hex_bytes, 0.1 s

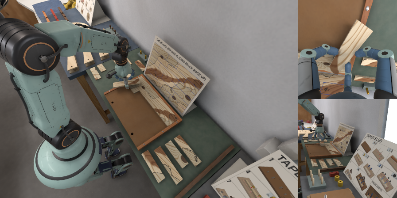R -135 639 527, 2 100 -4, -23 5 97, 42, tips 0 -32 133, 22 15 132, -23 15 132. Base. Camera 693, 0 84 54, 100 0 0

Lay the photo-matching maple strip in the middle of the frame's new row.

7797658097FF823A5ACF2800800800800800800800800800800800800
